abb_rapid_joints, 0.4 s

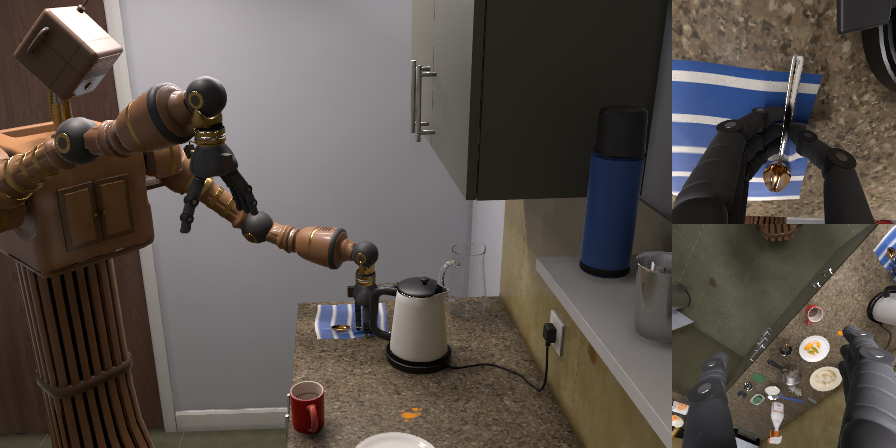R joints 110 -20 4 7 -113 -68, 681 2 556, 0 0 -100, 0 100 0, 126, tips 0 -75 145, 23 74 147, 0 74 147, -23 74 147. L joints 30 35 51 -151 87 -67, 558 576 19, 0 0 -100, 69 -72 0, 5, tips 0 13 145, 23 -8 147, 0 -9 147, -23 -8 147. Torso joints 877. Camera 1717 -712 986, -66 67 -35, 72 70 -3
T_ROB_R: MoveAbsJ [110.2,-19.9,4.0,7.3,-113.0,-68.4], vmax, fine, tool0;
T_ROB_R: g_MoveTo 126.1;
T_ROB_R: Set_thumb [0.0,-75.3,145.1];
T_ROB_R: Set_index [23.0,73.6,146.7];
T_ROB_R: Set_middle [0.0,73.6,146.7];
T_ROB_R: Set_ring [-23.0,73.6,146.7];
T_ROB_L: MoveAbsJ [30.3,34.5,50.8,-150.6,86.6,-67.1], vmax, fine, tool0;
T_ROB_L: g_MoveTo 4.7;
T_ROB_L: Set_thumb [0.0,13.0,145.2];
T_ROB_L: Set_index [23.0,-8.1,146.6];
T_ROB_L: Set_middle [0.0,-9.3,146.8];
T_ROB_L: Set_ring [-23.0,-8.1,147.1];
Set_torso [876.6];

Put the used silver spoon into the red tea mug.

T_ROB_R: MoveAbsJ [110.7,-19.9,3.2,7.5,-112.5,-68.4], vmax, fine, tool0;
T_ROB_L: MoveAbsJ [29.6,35.5,54.1,-149.6,89.1,-66.0], vmax, fine, tool0;
T_ROB_L: g_MoveTo 0.0;
T_ROB_L: Set_thumb [0.0,8.1,143.5];
T_ROB_L: Set_index [23.0,-5.9,145.6];
T_ROB_L: Set_middle [0.0,-7.0,145.4];
T_ROB_L: Set_ring [-23.0,-5.9,146.8];
